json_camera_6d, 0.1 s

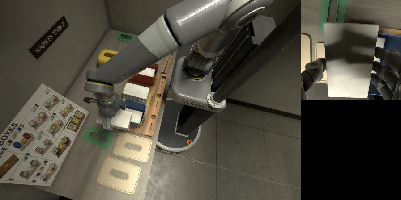R -178 81 668, -7 49 87, 18 -85 49, 85, tips 0 -58 176, 30 51 178, 0 51 178, -30 51 178. Base. Camera 836, 7 -48 -88
{"arm": {"position": [-0.178, 0.081, 0.668], "rotation": [-0.981, -0.190, 0.025, 0.178, -0.852, 0.493], "gripper": 0.085, "thumb": [0.000, -0.058, 0.176], "index": [0.030, 0.051, 0.178], "middle": [0.000, 0.051, 0.178], "ring": [-0.030, 0.051, 0.178]}, "base": [0.000, 0.000, 0.000]}

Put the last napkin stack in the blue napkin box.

{"arm": {"position": [-0.148, 0.046, 0.687], "rotation": [-0.975, -0.219, 0.044, 0.213, -0.850, 0.482], "gripper": 0.071, "thumb": [0.000, -0.048, 0.176], "index": [0.030, 0.045, 0.178], "middle": [0.000, 0.045, 0.178], "ring": [-0.030, 0.045, 0.178]}, "base": [0.000, 0.000, 0.000]}
